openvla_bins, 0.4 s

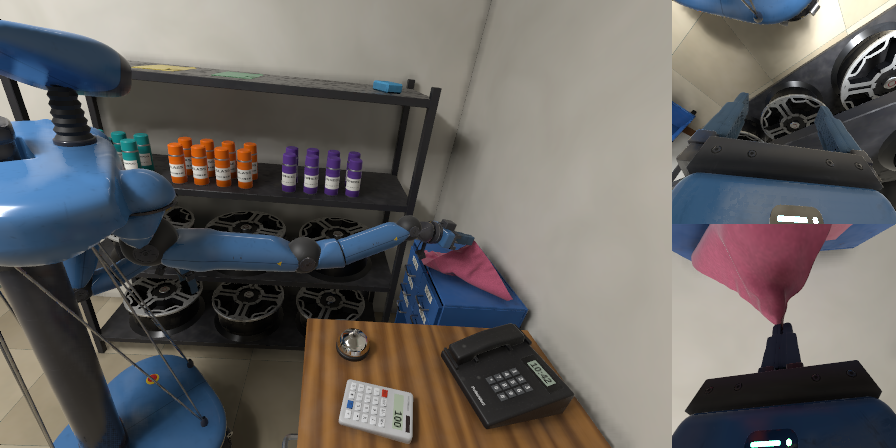R 420 50 1027, 93 17 34, -24 -42 87, 2. L -616 250 1349, 0 83 55, -72 -38 58, 94. Camera 1513, 9 -88 -47

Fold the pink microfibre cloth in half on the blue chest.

110 122 177 19 95 71 0 128 128 128 128 128 128 255
